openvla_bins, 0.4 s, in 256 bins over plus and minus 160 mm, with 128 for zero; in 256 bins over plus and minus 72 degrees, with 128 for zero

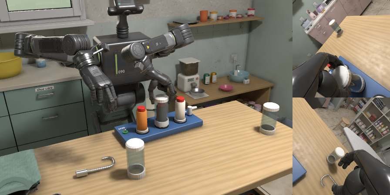R -141 27 911, 4 92 39, 70 26 -67, 50, tips 15 14 124, 24 79 126, 6 80 125, -10 40 66, -21 39 59. L 62 13 1082, 3 92 39, -100 5 -4, 49, tips 15 -13 124, 24 -77 125, 6 -77 125, -10 -43 56, -22 -42 51. Camera 576, -3 -92 -39

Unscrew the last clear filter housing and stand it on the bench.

128 128 128 128 128 128 132 128 128 128 128 128 128 128 128 128 128 128 128 128 128 128 128 127 129 128 108 119 91 127 128 128 128 128 128 128 128 128 128 128 128 128 128 128
